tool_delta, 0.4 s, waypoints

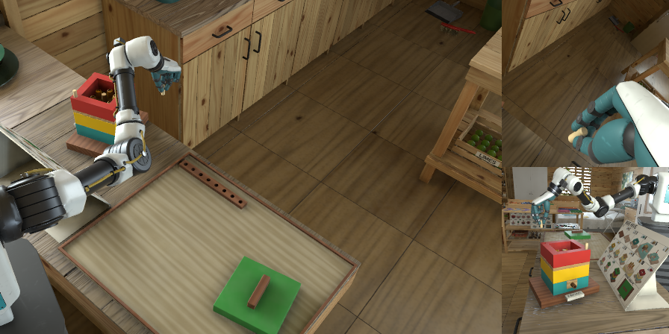R -178 1029 1306, -1 100 0, 51 0 86, 1, tips 15 39 125, 25 56 127, 7 54 125, -10 43 57, -22 42 51. Base. Camera 1288, 7 72 69, 100 -10 0

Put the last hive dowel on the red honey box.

R512503504500499499499t504511497i497490497m500497499r500500500l500500500 B559516543
